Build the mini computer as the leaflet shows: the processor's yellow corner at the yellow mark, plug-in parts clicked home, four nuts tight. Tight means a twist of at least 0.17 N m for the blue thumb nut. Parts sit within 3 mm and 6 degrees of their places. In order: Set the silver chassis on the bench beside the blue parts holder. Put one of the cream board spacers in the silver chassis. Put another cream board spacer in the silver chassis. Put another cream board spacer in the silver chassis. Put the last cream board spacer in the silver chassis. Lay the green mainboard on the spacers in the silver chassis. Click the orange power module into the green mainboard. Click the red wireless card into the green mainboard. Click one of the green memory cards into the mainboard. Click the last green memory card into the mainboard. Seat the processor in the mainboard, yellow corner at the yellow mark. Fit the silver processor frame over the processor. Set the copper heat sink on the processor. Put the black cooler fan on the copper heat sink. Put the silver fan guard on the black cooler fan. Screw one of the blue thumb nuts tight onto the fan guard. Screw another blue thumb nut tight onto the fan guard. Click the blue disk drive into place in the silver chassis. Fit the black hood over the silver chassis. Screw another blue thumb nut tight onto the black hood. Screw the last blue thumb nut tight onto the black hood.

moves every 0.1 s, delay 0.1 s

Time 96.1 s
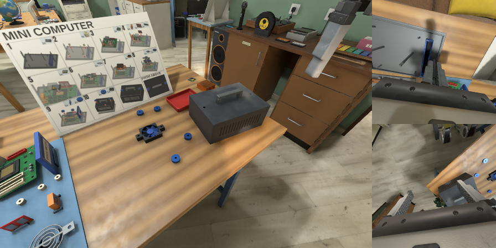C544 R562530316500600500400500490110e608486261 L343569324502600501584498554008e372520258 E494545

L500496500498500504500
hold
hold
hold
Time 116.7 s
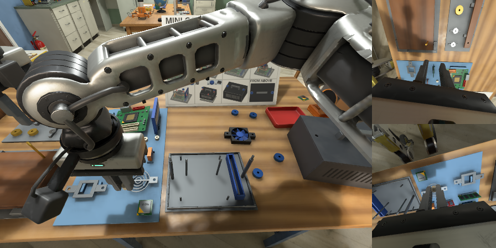C544 R467574290499600500400499498011e536511313 L412558319501600500515500599028e374510258 E494545

R536474532
R539486535
R539499535
R531521527
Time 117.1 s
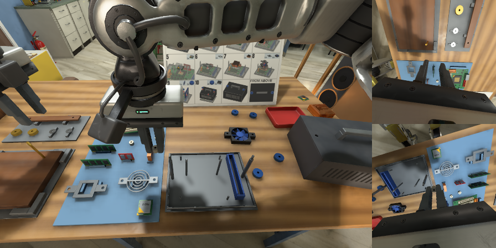C544 R483563303499600500400499498011e555508313 L412558319501600500515500599028e374510258 E494545

R519538516e519518502
R509542508 L500500500
R504535504
R501526502
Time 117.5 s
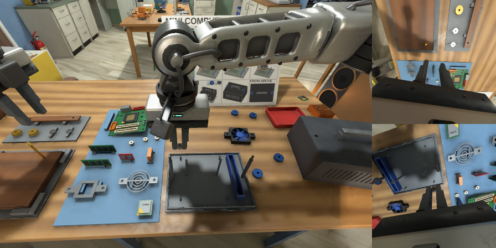C544 R492576312500600499400500498011e564516314 L412558319500600500515500599028e374510258 E494545

R500517501
R499508500
hold
hold
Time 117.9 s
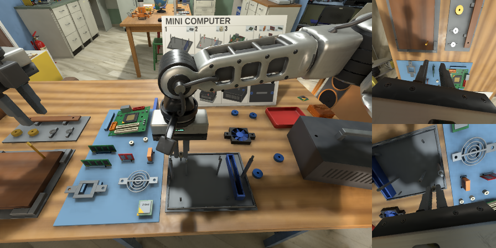C544 R492584312500600500400500498011e564520315 L412558318500600500515500599028e374510258 E494545

R500500500
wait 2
R499501501
R499503502
R499504501
R500504501
